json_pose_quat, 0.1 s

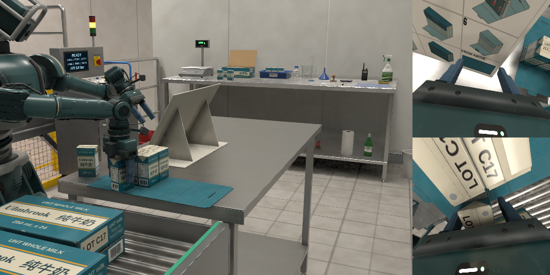R 506 -207 46, 0 0 -100, 85 -53 0, 73. L 488 169 158, 63 -11 -77, -17 -99 0, 78. Base. Camera 945 -1456 471, -13 96 -23, 99 14 0
{"right": {"position": [0.506, -0.207, 0.046], "rotation": [0.001, 0.875, 0.484, -0.002], "gripper": 0.073}, "left": {"position": [0.488, 0.169, 0.158], "rotation": [0.027, 0.937, -0.081, 0.339], "gripper": 0.078}, "base": [0.000, 0.000, 0.000]}

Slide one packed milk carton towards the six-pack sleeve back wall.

{"right": {"rotation": [0.001, 0.875, 0.484, -0.001], "gripper": 0.069}, "left": {"rotation": [0.028, 0.937, -0.081, 0.339]}}
